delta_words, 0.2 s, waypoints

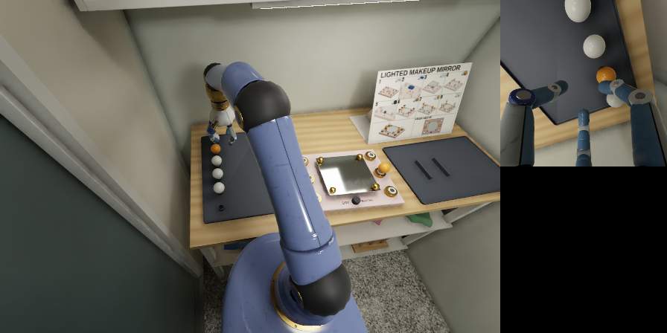R -97 591 581, 1 100 -1, -68 1 73, 51, tips 0 -34 147, 28 16 147, -29 17 147. Base. Camera 706, 0 80 60, 100 0 0

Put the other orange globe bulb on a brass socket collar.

R left 40 down 11 away 7 tipaway 1 cw 2 tipleft 1 open 1t500501500i500500500m500499500 B500500500
